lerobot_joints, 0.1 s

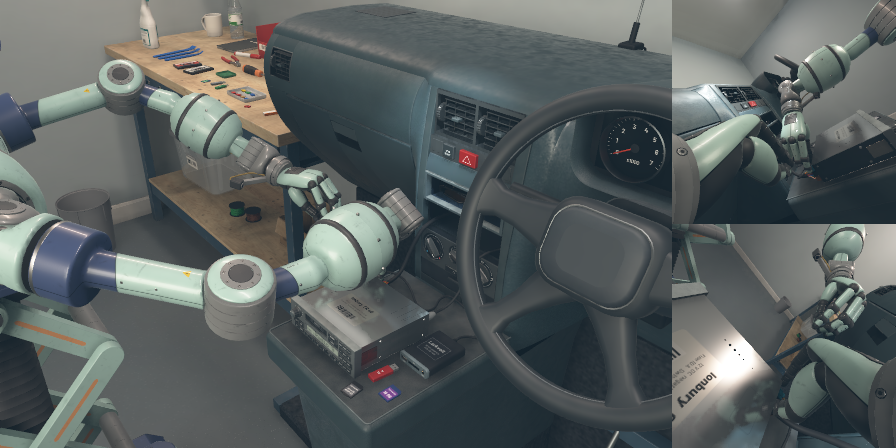R joints 73 49 -66 63 113 -75 -91, 643 -332 50, 28 4 -96, -5 100 3, 12, tips 15 26 124, 15 64 126, 7 42 72, -10 40 66. L joints 103 0 -126 68 -116 -19 -132, 619 -216 121, 18 -58 -79, -24 76 -61, 0, tips 14 -43 123, 21 -51 126, 4 -49 124, -12 -51 122. Torso joints 305. Camera 0 -1102 713, 51 71 -49, 80 -60 -2
{"right_j1.pos": 72.8, "right_j2.pos": 49.3, "right_j3.pos": -65.8, "right_j4.pos": 62.7, "right_j5.pos": 112.6, "right_j6.pos": -75.1, "right_j7.pos": -91.3, "right_grip.pos": 12, "right_thumb_x.pos": 15.2, "right_thumb_y.pos": 26.3, "right_thumb_z.pos": 124.0, "right_index_x.pos": 15.2, "right_index_y.pos": 64.2, "right_index_z.pos": 125.5, "right_middle_x.pos": 6.9, "right_middle_y.pos": 42.0, "right_middle_z.pos": 72.0, "right_ring_x.pos": -10.1, "right_ring_y.pos": 40.2, "right_ring_z.pos": 65.7, "left_j1.pos": 102.8, "left_j2.pos": 0.5, "left_j3.pos": -126.2, "left_j4.pos": 68.4, "left_j5.pos": -116.2, "left_j6.pos": -18.8, "left_j7.pos": -132.2, "left_grip.pos": 0, "left_thumb_x.pos": 14.2, "left_thumb_y.pos": -43.2, "left_thumb_z.pos": 123.2, "left_index_x.pos": 21.1, "left_index_y.pos": -51.1, "left_index_z.pos": 125.8, "left_middle_x.pos": 3.9, "left_middle_y.pos": -49.3, "left_middle_z.pos": 124.5, "left_ring_x.pos": -12.3, "left_ring_y.pos": -51.0, "left_ring_z.pos": 121.7, "t1.pos": 305.5}

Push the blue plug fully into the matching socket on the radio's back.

{"right_j1.pos": 73.0, "right_j2.pos": 48.8, "right_j3.pos": -65.7, "right_j4.pos": 61.6, "right_j5.pos": 112.5, "right_j6.pos": -75.4, "right_j7.pos": -91.7, "right_grip.pos": 11, "right_thumb_x.pos": 15.5, "right_thumb_y.pos": 27.3, "right_thumb_z.pos": 124.0, "right_index_x.pos": 15.0, "right_index_y.pos": 64.4, "right_index_z.pos": 125.5, "right_middle_x.pos": 6.8, "right_middle_y.pos": 42.5, "right_middle_z.pos": 72.8, "right_ring_x.pos": -10.1, "right_ring_y.pos": 40.2, "right_ring_z.pos": 66.0, "left_j1.pos": 102.8, "left_j2.pos": 0.4, "left_j3.pos": -126.3, "left_j4.pos": 68.3, "left_j5.pos": -116.2, "left_j6.pos": -18.8, "left_j7.pos": -132.2, "left_grip.pos": 0, "left_thumb_x.pos": 15.4, "left_thumb_y.pos": -48.4, "left_thumb_z.pos": 121.3, "left_index_x.pos": 20.4, "left_index_y.pos": -45.0, "left_index_z.pos": 123.6, "left_middle_x.pos": 4.1, "left_middle_y.pos": -48.1, "left_middle_z.pos": 123.8, "left_ring_x.pos": -12.3, "left_ring_y.pos": -50.5, "left_ring_z.pos": 121.7, "t1.pos": 305.4}
